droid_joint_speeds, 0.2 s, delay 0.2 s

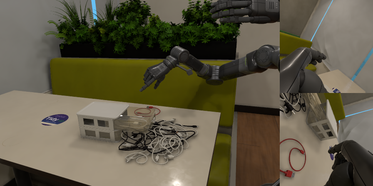R joints 26 63 13 110 56 -66 -26, 551 -487 107, 41 -41 -82, 85 50 18, 72, tips 15 -12 123, 15 106 124, 6 43 74, -10 40 66, -21 39 60. L joints 115 14 -58 123 28 -90 135, 460 -104 432, 46 -86 -23, -87 -38 -32, 96, tips 15 12 123, 21 -106 124, 4 -106 125, -13 -107 122, -28 -104 102. Torso joints 130. Camera 942 441 429, -33 -89 -32, -93 36 -6

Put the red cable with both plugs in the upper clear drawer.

[-0.01, 0.01, -0.07, -0.13, 0.16, 0.07, -0.57, 0.26, 0.000, 0.000, 0.000, 0.000, 0.000, 0.000, 0.000, 0.000, 0.000, 0.000, 0.000, 0.000, 0.000, 0.000, 0.000, 0.02, 0.00, 0.01, -0.01, 0.01, 0.00, -0.01, 0.00, 0.000, 0.000, 0.000, 0.000, 0.000, 0.000, 0.000, 0.000, 0.000, 0.000, 0.000, 0.000, 0.000, 0.000, 0.000, -0.004]
